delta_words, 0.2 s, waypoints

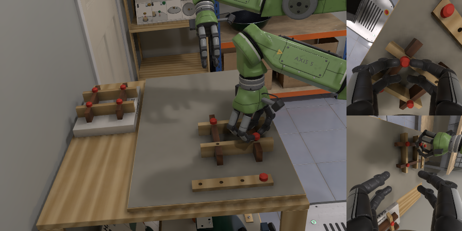R 67 423 982, 1 71 -71, 0 -71 -71, 57, tips 18 -37 146, 18 37 146, -18 37 147, -18 -37 147. L 147 550 745, 0 100 0, -79 0 -61, 16, tips 18 17 131, 18 -15 130, -18 -13 130, -18 13 130. Base. Camera 606, -6 53 85, 99 11 0

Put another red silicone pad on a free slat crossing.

R right 0 open 1t500500500i500500500m500500500r500499500 L down 4 away 1 tipaway 0 close 15t500497499i500503499m500502499r500498499 B500500500
